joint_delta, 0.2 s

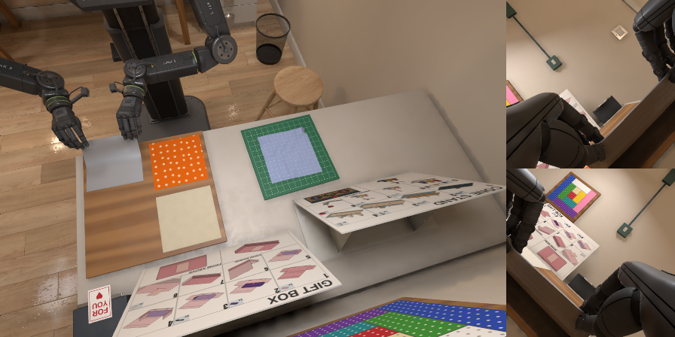R joints 53 65 -108 125 -54 -60 118, 452 -184 908, 67 18 -72, 70 19 69, 0, tips 13 31 105, 17 42 106, 3 43 107, -10 39 102, -23 40 92. L joints 26 20 -78 111 -48 -67 80, 451 -59 906, 66 -18 -73, -70 19 -69, 0, tips 13 -33 105, 19 -44 106, 2 -42 106, -11 -39 102, -24 -40 92. Torso joints 771. Base. Camera 944 160 1633, -37 16 -91, 26 96 6

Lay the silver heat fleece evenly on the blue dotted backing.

R519512509523544516471500t501518493i499489495m501493496r500500500l500501500 L510499513520536491470501t501484494i498510496m502505497r500500500l500500500 B500500500
